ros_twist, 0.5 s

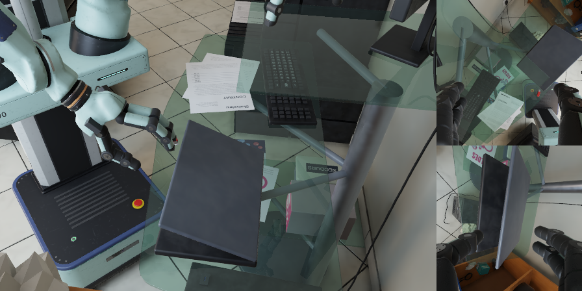R 545 47 199, 45 50 -74, 45 58 68, 89, tips 0 -58 177, 15 54 178, -15 54 178. L 592 420 450, 0 0 -100, 0 -100 0, 152, tips 0 92 177, 15 -91 178, -15 -91 178. Camera 1105 -210 809, -56 44 -70, 61 79 2

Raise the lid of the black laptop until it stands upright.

right_twist: {linear: {x: 0.023, y: 0.038, z: -0.068}, angular: {x: 0.17, y: -0.08, z: -0.14}}
right_gripper: {position: 0.090}
right_thumb: {thumb_x: 0.000, thumb_y: 0.000, thumb_z: 0.000}
right_index: {index_x: 0.000, index_y: 0.000, index_z: 0.000}
right_middle: {middle_x: 0.000, middle_y: 0.000, middle_z: 0.000}
left_twist: {linear: {x: 0.000, y: 0.000, z: 0.000}, angular: {x: 0.00, y: 0.00, z: 0.00}}
left_gripper: {position: 0.152}
left_thumb: {thumb_x: 0.000, thumb_y: 0.000, thumb_z: 0.000}
left_index: {index_x: 0.000, index_y: 0.000, index_z: 0.000}
left_middle: {middle_x: 0.000, middle_y: 0.000, middle_z: 0.000}
